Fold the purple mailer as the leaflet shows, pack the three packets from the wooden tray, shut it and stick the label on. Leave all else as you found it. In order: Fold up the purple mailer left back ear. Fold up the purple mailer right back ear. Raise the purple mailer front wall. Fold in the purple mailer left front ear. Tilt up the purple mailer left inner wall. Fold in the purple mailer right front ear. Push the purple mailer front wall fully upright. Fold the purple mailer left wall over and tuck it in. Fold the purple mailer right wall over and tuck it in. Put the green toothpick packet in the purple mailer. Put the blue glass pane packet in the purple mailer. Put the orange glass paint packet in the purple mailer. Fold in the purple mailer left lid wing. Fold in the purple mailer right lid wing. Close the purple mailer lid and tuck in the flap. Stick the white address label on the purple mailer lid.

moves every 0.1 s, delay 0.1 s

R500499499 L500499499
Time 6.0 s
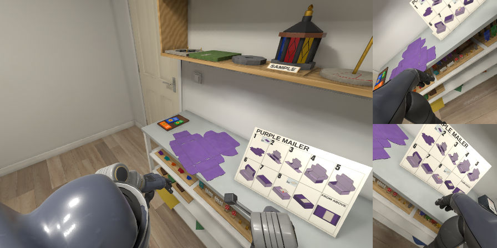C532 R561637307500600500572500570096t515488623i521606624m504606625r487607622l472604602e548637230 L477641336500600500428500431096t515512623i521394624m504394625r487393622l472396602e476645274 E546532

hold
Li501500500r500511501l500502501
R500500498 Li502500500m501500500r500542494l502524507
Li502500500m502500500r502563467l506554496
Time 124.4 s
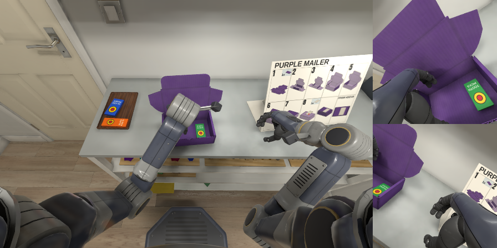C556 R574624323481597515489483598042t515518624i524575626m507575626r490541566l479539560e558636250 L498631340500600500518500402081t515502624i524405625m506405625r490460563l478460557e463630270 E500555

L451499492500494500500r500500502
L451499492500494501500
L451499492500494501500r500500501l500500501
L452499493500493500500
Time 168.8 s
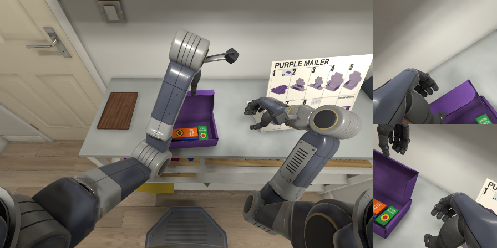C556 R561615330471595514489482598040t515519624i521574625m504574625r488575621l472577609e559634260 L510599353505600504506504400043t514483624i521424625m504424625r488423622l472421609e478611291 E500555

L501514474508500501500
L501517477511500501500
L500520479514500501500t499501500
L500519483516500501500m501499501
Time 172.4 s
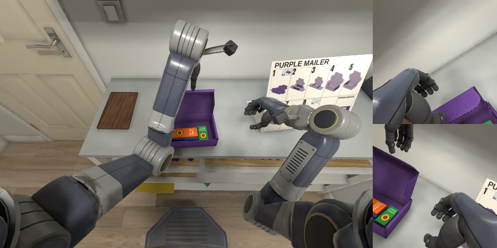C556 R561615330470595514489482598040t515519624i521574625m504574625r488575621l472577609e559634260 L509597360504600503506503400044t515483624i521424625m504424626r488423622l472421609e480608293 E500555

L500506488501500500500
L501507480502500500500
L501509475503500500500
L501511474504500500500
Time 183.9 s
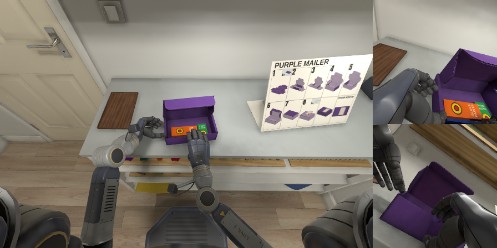C556 R508644324488564576494423564044t515517625i521576625m504576625r488577621l472578609e571629213 L478638336573561529537500407043t516482625i521424625m504424625r488423622l472421609e448633222 E500555

hold
Lt491505499
R500497499 Lt490505499
R501486497498499500500 L500500498
R501472494495499500500 L500496498
R501460492493498499500 L499492499t492505500
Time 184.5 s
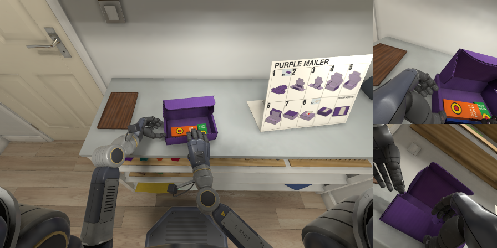C556 R508641324488565575494424565044t515517625i521576625m504576625r488577621l472578609e571629212 L478637335573561529537500407044t514483624i521424625m504424625r488423622l472421609e448633222 E500555

R502452492491498499500 L498488501t498502500
R501450497489499499500 L496487506501499500500t506497501
R499454503487499498500 L495488511t508496500
R498461507485498497500 L494490512500498500500t507496500
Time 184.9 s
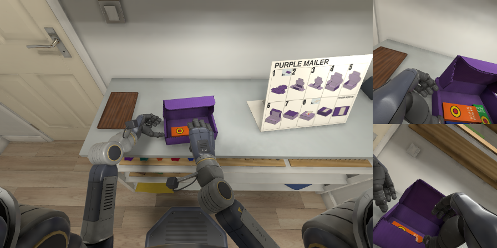C556 R509622321487575565493434574044t515517625i521576625m504576625r488577621l472578609e568630215 L477633337573562530538500407047t508487624i521424625m504424625r488423622l472421609e449634225 E500555

R497466510485498498500 L493492512
R497469512485499498500 L493492512500498500500
R498471515485500497500e463489589 L494492512
R498473520484500497500e458478578 L494492512500498500500
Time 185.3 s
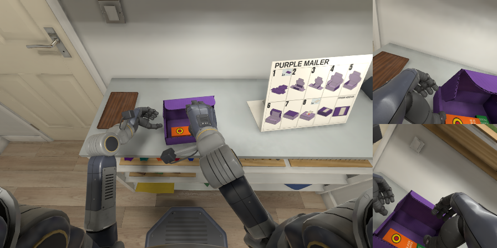C556 R508607325488587547489452587044t515517625i521576625m504576625r488577621l472578609e556636249 L474629342572562531540500408044t515483624i521424625m504424625r488423622l472421609e450636232 E500555

R496482528483500498500e462472563 L494492511
R495492537482500498500e472470552 L495492511500499500500
R495498541482500498500 L499493510500499500500
R497501539483501498500 L503493508
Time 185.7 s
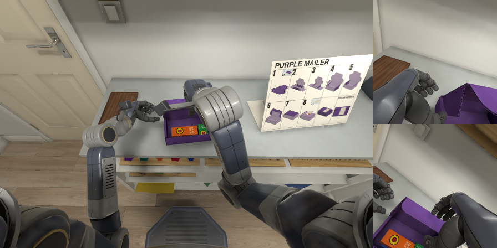C556 R506600336492597523488476596044t515517625i521576625m504576625r488577621l472578609e541625278 L472626348572562533542500409044t515483624i521424625m504424625r488423622l472421609e452636240 E500555

R498510529486501498500 L505495505
R499516517490500499500 L505496503
R500511507495500500500
R501503501499501500500 L502499499
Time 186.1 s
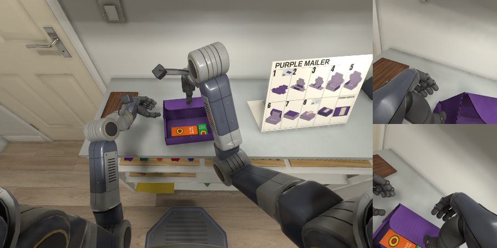C556 R504603348494600500487499599044t515517625i521576625m504576625r488577621l472578609e537617288 L473624350571562533542500409044t515483624i521424625m504424625r488423622l472421609e452636244 E500555

hold
hold
R500503500500500500500 L505500498
R500507500499500500500 L509501497
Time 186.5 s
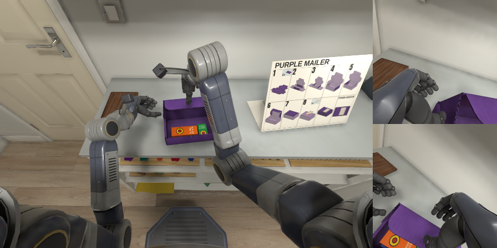C556 R505604349494600499488500599044t515517625i521576625m504576625r488577621l472578609e537617288 L473624351571562533542500409044t515483624i521424625m504424625r488423622l472421609e452636244 E500555

R501507498 L510501497
R501507495 L507501497
R502509492500500500500 L504502497
R502512490 L502504495
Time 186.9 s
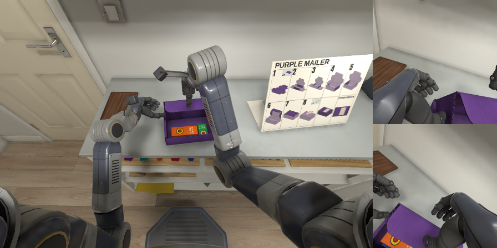C556 R505607349494600498488501599044t515517625i521576625m504576625r488577621l472578609e538618287 L477624350571562533542500409043t515483624i521424625m504424625r488423622l472421609e452636242 E500555

R502515489 L502507494
R502516488t499501500 L502508493
R502514489502500500500 L501507494
R501513491504500500500 L501507495
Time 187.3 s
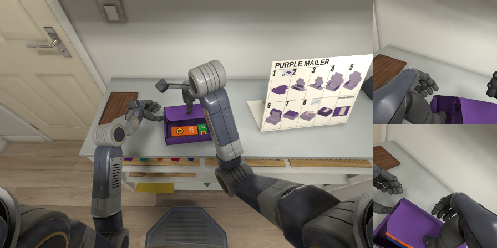C556 R505614344495600498488501599045t515517625i521576625m504576625r488577621l472578609e540623281 L477627348571562533542500409043t515483624i521424625m504424625r488423622l472421609e451636239 E500555

R501512492506500501500 L500507496
R501509493508500501500t499502499 L500506496
R501505495
R501501498502500500500 L500501499
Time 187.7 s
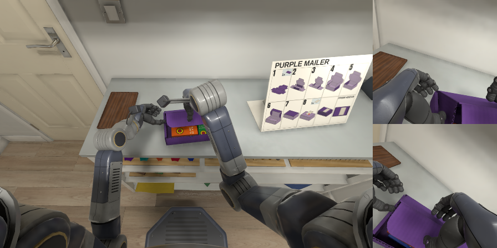C556 R505618341494600507488493599044t515517624i521576625m504576625r488577621l472578609e543628273 L477630346572562533542500409043t515483624i521424625m504424625r488423622l472421609e451636235 E500555

hold
Rt500501500
hold
Rt500502501
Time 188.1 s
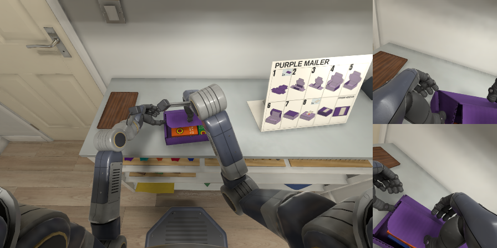C556 R506619341494599508488491599044t515517624i521576625m504576625r488577621l472578609e544629272 L477631346572562533542500409043t515483624i521424625m504424625r488423622l472421609e451636235 E500555

L499500494
L498502488
L500506482
L502511479
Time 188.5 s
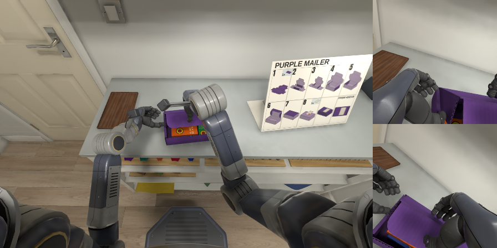C556 R506619341494599508488491599043t515518625i521576625m504576625r488577621l472578609e544629272 L476631343571562533542500409043t515483624i521424625m504424625r488423622l472421609e450636232 E500555

R500501498 L503512483
R501502497 L503512489
R501504498 L502510495
R501505498 L501507498
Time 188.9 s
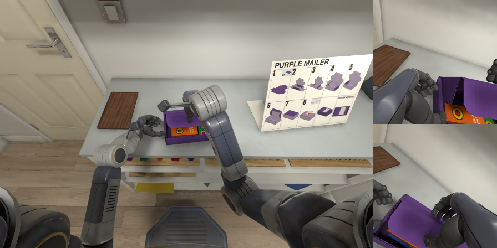C556 R506619341494599508488491599043t515519625i521576625m504576625r488577621l472578609e544629271 L477637337571562533542500409043t515483624i521424625m504424625r488423622l472421609e448634222 E500555

R500507497503500501500t500500499 L501503499
R501509496506500501500
R501511495509500501500 L501502500
R501513495510500501500 Lt497500500
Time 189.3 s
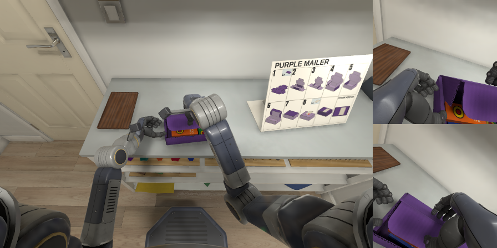C556 R506622340493599514488486598044t515517624i521576625m504576625r488577621l472578609e546631267 L477638337572561533542500409043t517482624i521424625m504424625r488423622l472421609e448633222 E500555

R501514494511500502500
R501514494512500502500
R501513495510500501500 Lt496500500
R501513496507500501500t500502501 Lt495500501
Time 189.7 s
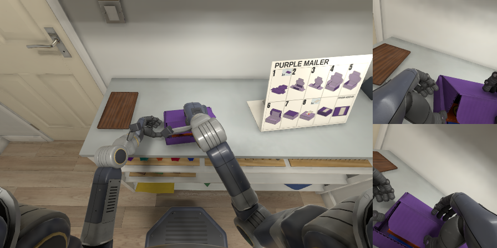C556 R506628338491595529488470595044t515517624i521576625m504576625r488577621l472578609e552635253 L477638337572561533542500409043t517483624i521424625m504424625r488423622l472421609e448633222 E500555

R501511497505500501500
R500508498504500501500
R500506499503500501500 Lt495500500
R500505499503500500500t501503500m500499500
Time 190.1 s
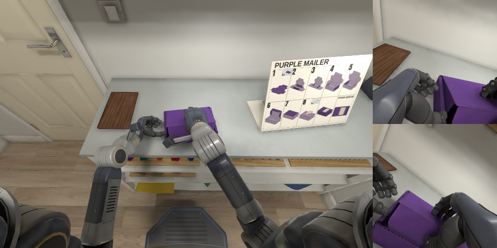C556 R506632337490593536489463592046t514516625i521576625m504577625r488577621l472578609e556636244 L477638337572561533542500409043t517482625i521424625m504424625r488423622l472421609e448633222 E500555

R500504500t501504499 Lt494501499
R500502500
Rt501505499 Lt494501499
hold
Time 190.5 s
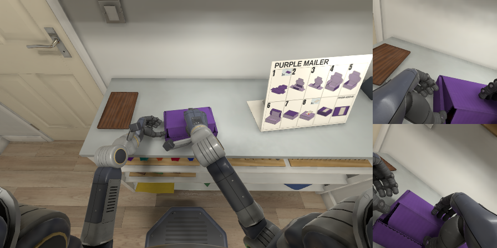C556 R506633337490592538489461592046t515516624i521576625m504577625r488577621l472578609e557636242 L477638337572561533542500409043t516482624i521424625m504424625r488423622l472421609e448633222 E500555

Rm500498500
R501501499497500500500t501506500 Lt494501500
R502501496494500500500 Lt493501500
R502501493491500499500m500497500
R502502492489500498500t500502500m500495500
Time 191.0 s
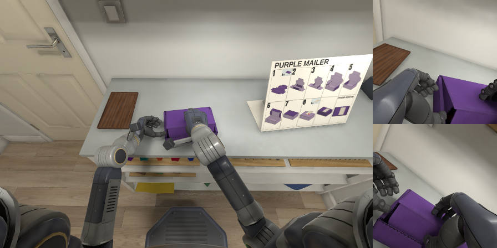C556 R506633336490594534489465593043t515519624i521576625m504579626r488577621l472578609e557636243 L477637337572561533542500409043t516483624i521424625m504424625r488423622l472421609e448633222 E500555

R501503492488500499500t500498500 L501503499
R501504493488500499500t500496500m500494499 Lt493500499
R501505495489500498500
R501506497490500499500
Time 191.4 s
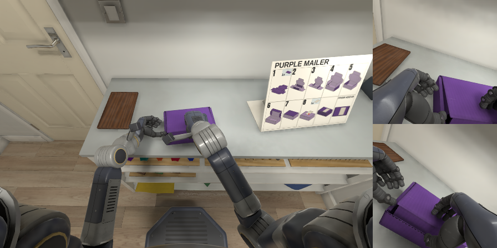C556 R507634332492598518488481597042t515519624i521576625m504577626r488577621l472578609e554636249 L477637337572561533542500409043t515483624i521424625m504424625r488423622l472421609e448633222 E500555

R500506499492500499500
R500506499494500499500 Lt493500500
R500506499
R501507499m500499500
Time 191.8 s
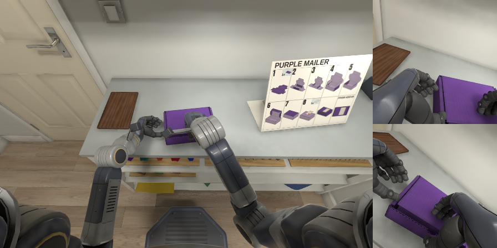C556 R507637331494600506488494599043t515518624i521576625m504574625r488577621l472578609e552635254 L478637337572561533542499409044t515483624i521424625m504424625r488423622l472421609e448633222 E500555

R501505499m500501500
R501504499
hold
Rm499502501
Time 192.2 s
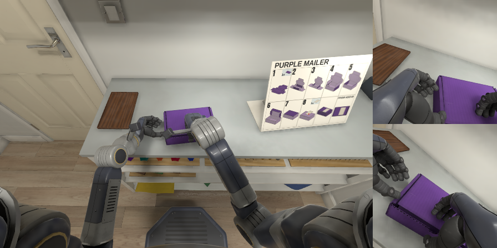C556 R507639331494600506487493599042t515517624i521576625m504574624r488577621l472578609e552635253 L478637337572561533542500409043t515482624i521424625m504424625r488423622l472421609e448633222 E500555

hold
Rm499503501
R501503499t500503500i500498500m500500501r500498500l500497500 Lt495498500i500502500m500502500r500503500l500504500
R502494498t500505500i500495500m500497501r500495500l500494500 L500494499t499497500m500501500r500505500l500505500
R504482497 L498483499t500487498i499506499m500503499
R516474499503502500500t500504500i500496500m500496500r500495500l500494500 L494478499502503503500t503475494i499513498m500507499
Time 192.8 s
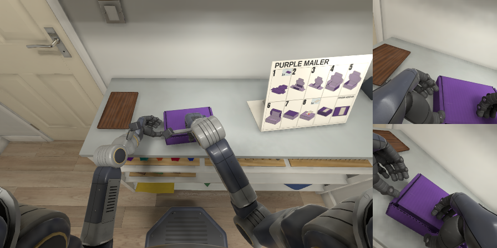C556 R507637331494600505488494599037t515521624i521573625m504573625r488573621l472574609e552635253 L477635337572561533542499409039t513480624i521426625m504425625r488427622l472425609e448633222 E500555

R532474501507504500500t500504500i500496500m500495500r500495500 L491480498504507506500t504472491i499515497m500509498
R542479501510504499500t499504500i500496500 L490485497505509509500t500508502i500498501m500501501
R546483503511505498500t500506499m500499500 L490489497506511510500t499519505
R548489503511505499500t500501500i500499500m500499500 L489492497506512510500i501491502
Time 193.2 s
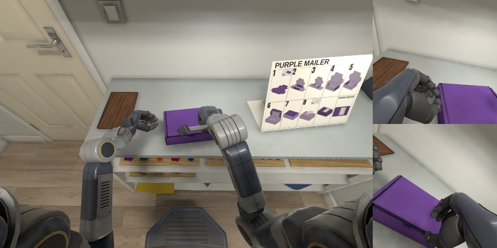C556 R522627332496598517493483598027t515525624i521568625m504567625r488568621l472570609e553636251 L473628336568567529532508406016t516464622i520434624m504431624r488428622l472426609e450635227 E500555

R548495503511505499500t500505499i500497500m500498500 L488493497505511511500
R548499502511505499500t500499500i500500501m500499500 L488494496505511511500
R549500502511505499500i500501500 L489494495506512510500
R549500502511505498500m500501500 L488494496506512510500
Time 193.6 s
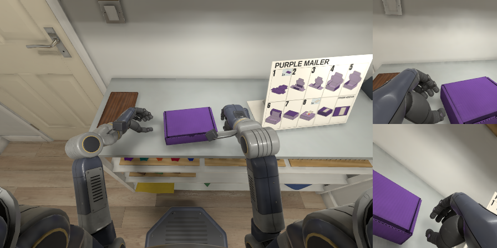C556 R543624334499595533500467595023t515528624i521566626m504566625r488568621l472570609e557636237 L468626334562575524513520403034t515478624i521429625m504429625r488428622l472426609e451636232 E500555

R548500502511505498500 L488495495505512511500
R548501502511505499500 L488496495505512511500
R549502502511505499500 L489497494506511510500
R549501502511505499500 L489497494506511510500
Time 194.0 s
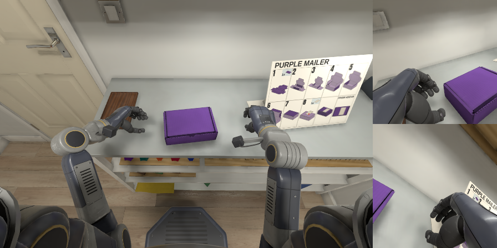C556 R565624335504588547505452588026t515527624i521568625m504567625r488568621l472570609e555634225 L462624333553582520491529405034t515478624i521429625m504429625r488428622l472426609e453636240 E500555

R548501502511505499500 L489497493505512511500
R548501502511505499500 L488497493505512511500
R548501502510505498500 L488498493506512510500
R549500502511505498500 L488498493506511510500
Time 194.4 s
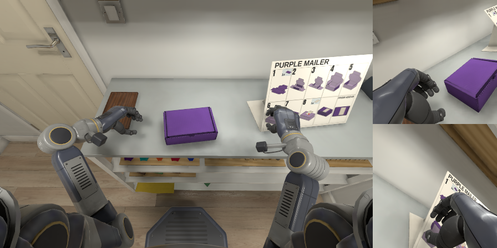C556 R586625337509579561511439578026t515527624i521568625m504567625r488568621l472570609e552634222 L457623330542588519469534411034t515478624i521429625m504429625r488428622l472426609e453636246 E500555

R548500502511505499500 L489498493505511510500
R543500502510504499500 L489498493505512511500
R535500502508503499500 L489498493505511510500
R521500501505502499500 L492498495503507507500
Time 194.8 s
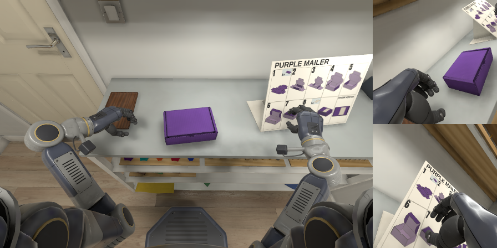C556 R606625339515569571514427567026t515527624i521568625m504567625r488568621l472570609e551635228 L451623327531593521449535421034t515478624i521429625m504429625r488428622l472426609e452636252 E500555

L497499497501503503500
hold
R499499498
hold
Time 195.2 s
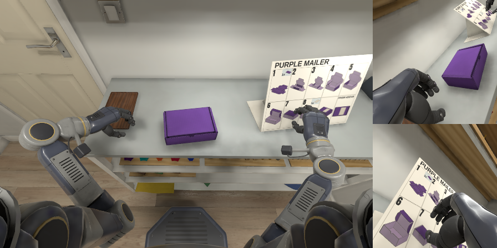C556 R610625339516567573514425565026t515527624i521568625m504567625r488568621l472570609e551635232 L450622326528594521444534425034t515478624i521429625m504429625r488428622l472426609e452635254 E500555

R500500499 B500497500
B500490500
B499482500
B499474500
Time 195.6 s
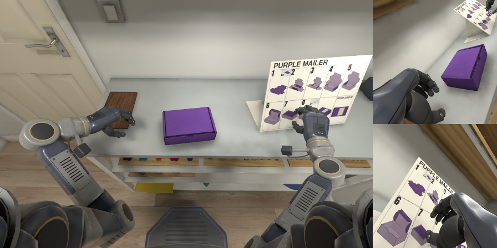C556 R611624339516567573514425565026t515527624i521568625m504567625r488568621l472570609e551635231 L450623326529593521444534424034t515478624i521429625m504429625r488428622l472426609e452635254 E500555

B499466500
L502499499 B499459500
B498453500
B498447500
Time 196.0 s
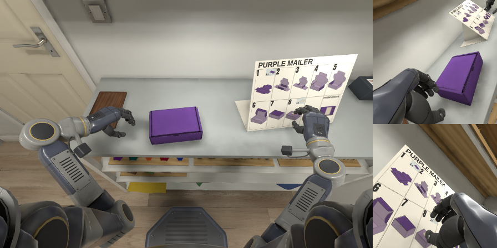C556 R610625339516567573514426565026t515527624i521568625m504567625r488568621l472570609e549635231 L450622326529594521444534424034t515478624i521429625m504429625r488428622l472426609e449635254 E500555

B498442500
B498438499
B498435499
B498433500
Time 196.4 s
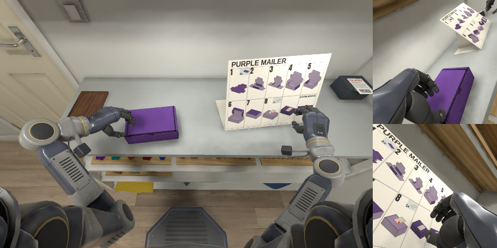C556 R610625339516567573514426565026t515527624i521568625m504567625r488568621l472570609e548635232 L450622326529594521444534424034t515478624i521429625m504429625r488428622l472426609e448635254 E500555

B498431500
B498430500
B498431500
B498433500
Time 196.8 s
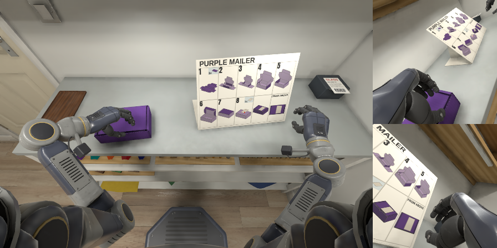C556 R610625339516567573514426565026t515527624i521568625m504567625r488568621l472570609e547635232 L450622326528594521444534424034t515478624i521429625m504429625r488428622l472426609e448635254 E500555

B498435499
B498438499
B498442500
B498448500
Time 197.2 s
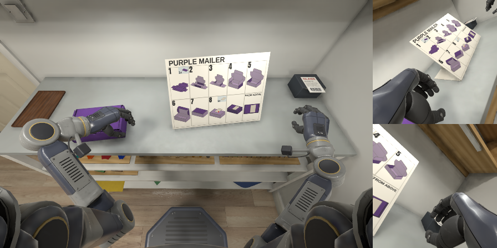C556 R610625339516567573514426565026t515527624i521568625m504567625r488568621l472570609e547635231 L449622326528594521444534424034t515478624i521429625m504429625r488428622l472426609e448635254 E500555

B499454500
B499460500
B499466500
B499474500
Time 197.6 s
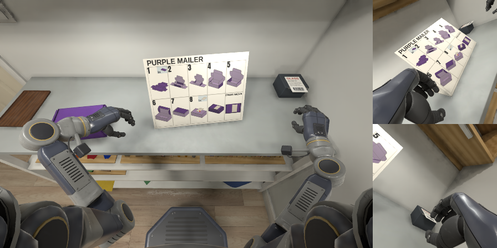C556 R610625339516567573514426565026t515527624i521568625m504567625r488568621l472570609e548635231 L449622326528594521444534424034t515478624i521429625m504429625r488428622l472426609e449635254 E500555

B499482500
B499491500
hold
hold
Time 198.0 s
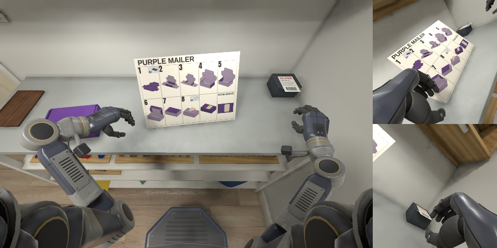C556 R609625339516567573514426565026t515527624i521568625m504567625r488568621l472570609e550635231 L449622326528594521444534424034t515478624i521429625m504429625r488428622l472426609e450635254 E500555

hold
hold
hold
R507504511
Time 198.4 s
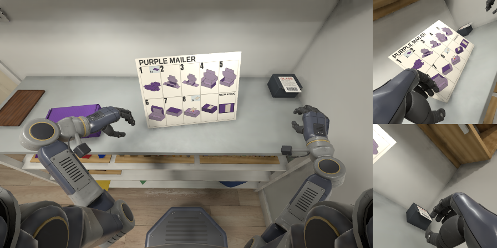C556 R610625339516567573514426565026t515527624i521568625m504567625r488568621l472570609e551635231 L450622326528594521444534424034t515478624i521429625m504429625r488428622l472426609e452635254 E500555

R513507525501501500500
R518510535502502499500
R521512539502502499500
R522513541502502499500
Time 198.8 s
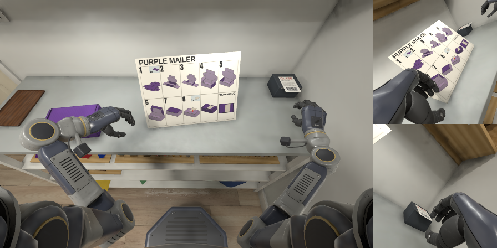C556 R616629351518565574515424564026t515527624i521568625m504567625r488568621l472570609e553636242 L450622326528594521444534424034t515478624i521429625m504429625r488428622l472426609e452635254 E500555

R522513541503502499500
R522512540503502499500
R522512539502502500500
R519510535501502500500
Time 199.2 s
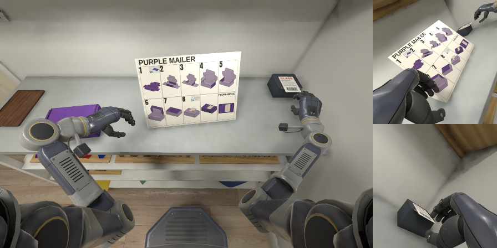C556 R626634369520563575516422561026t515527624i521568625m504567625r488568621l472570609e557634262 L450622326528594521444534424034t515478624i521429625m504429625r488428622l472426609e451635254 E500555

R515508527501502499500
R508504514
hold
hold
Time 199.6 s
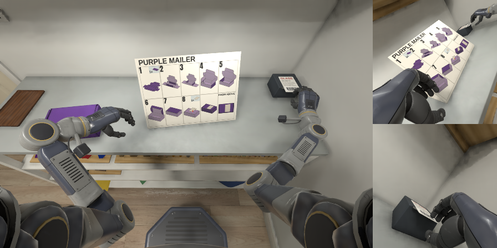C556 R632638379521562576517421559026t515527624i521568625m504567625r488568621l472570609e562629273 L450622326528594521444534424034t515478624i521429625m504429625r488428622l472426609e451635254 E500555

hold
hold
hold
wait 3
R503498511
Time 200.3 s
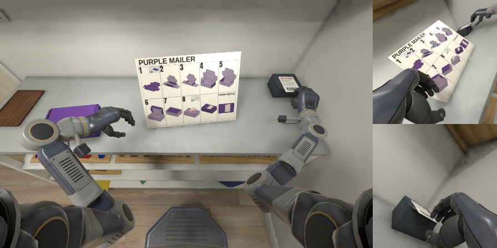C556 R632637379521562576517421559026t515527624i521568625m504567625r488568621l472570609e562629273 L450622326528594521444534424034t515478624i521429625m504429625r488428622l472426609e451635254 E500555

R506498522
R506498525
R506499521
R503498512
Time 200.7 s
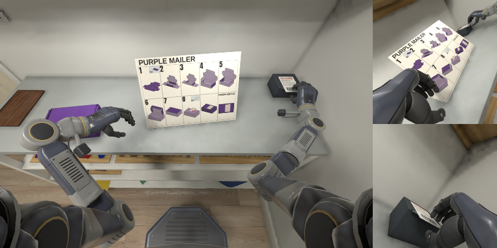C556 R634637388521562576517421559026t515527624i521568625m504567625r488568621l472570609e565625280 L450622326528594521444534424034t515478624i521429625m504429625r488428622l472426609e451635254 E500555

hold
hold
hold
Rt500503500i500496500m500496500r500496500l500496500
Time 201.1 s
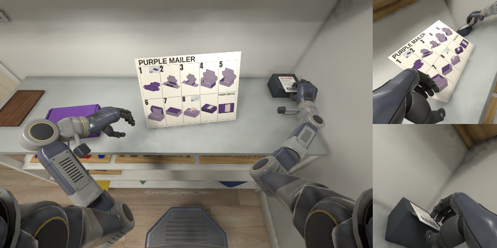C556 R635637390521562576517421559026t515527624i521568625m504567625r488568621l472570609e566623283 L450622326528594521444534424034t515478624i521429625m504429625r488428622l472426609e451635254 E500555

R500500499t500504500l500495500
Ri500496500m500495500r500496500l500495500
Rt500503500i500495500m500495500r500496500l500495500
Rt500503500m500495500r500496500l500495500
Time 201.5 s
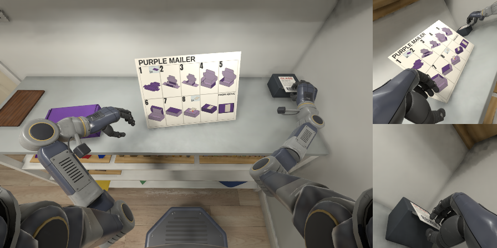C556 R635637390521562576517421559018t515530624i521563625m504562625r488563621l472564609e566623282 L450622326528594521444534424034t515478624i521429625m504429625r488428622l472426609e451635254 E500555

Ri500495500m500495500r500496500l500495500
Rt500503500i500495500m500495500r500496500l500495500
Rt500503500i500495500m500495500r500496500l500495500
Rt500503500i500495500m500495500r500495500l501495500
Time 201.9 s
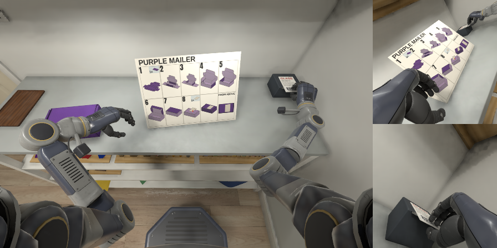C556 R635637390521562576517421559009t516533624i521557625m504557625r488558621l472558609e567623282 L450622326528594521444534424034t515478624i521429625m504429625r488428622l472426609e451635254 E500555

Rt499503501i500495500m500500499r500495500l501496500
Rt499504500i500495500m500501499r500495500
Rt500502499i500498499m500498499r500494500l500496500
Rt501507497i500495497m500496499
